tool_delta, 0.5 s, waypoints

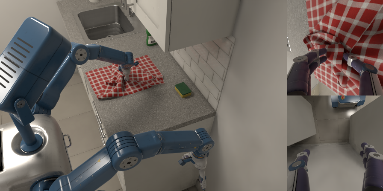R 202 1080 581, 0 100 0, -38 0 93, 126, tips 0 -75 146, 12 74 147, -12 74 147. L -143 1137 1290, -17 86 49, 33 51 -79, 42, tips 0 30 146, 12 -29 146, -12 -29 147. Camera 2095, -1 72 69, 100 2 0

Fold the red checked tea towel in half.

R500500500500500500500 L498492511t500500500i500500500m500500500
